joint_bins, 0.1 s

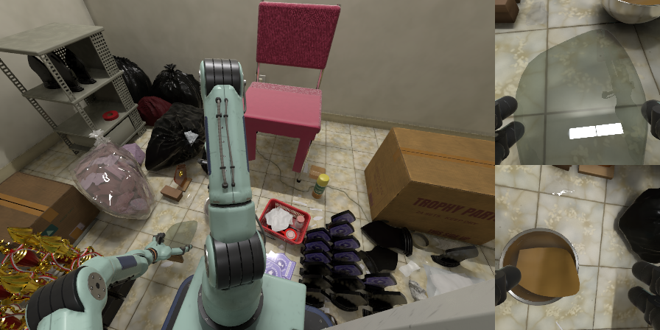R joints 59 28 -6 119 -1 1 23, 318 -674 269, 20 -18 -96, 3 -98 19, 119, tips 0 -73 176, 15 68 178, -15 68 178. L joints -44 99 -10 73 96 27 -63, 444 -369 86, -2 -62 -78, -100 3 0, 132, tips 0 81 177, 15 -75 179, -15 -71 178. Torso joints 10. Camera -10 -77 1096, 17 -65 -74, -97 -26 0

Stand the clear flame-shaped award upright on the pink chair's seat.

145 126 146 127 128 136 123 175 128 130 128 128 125 128 128 125 128 130 124 130 134 139 134 112 195 128 128 128 128 128 128 128 128 128 128
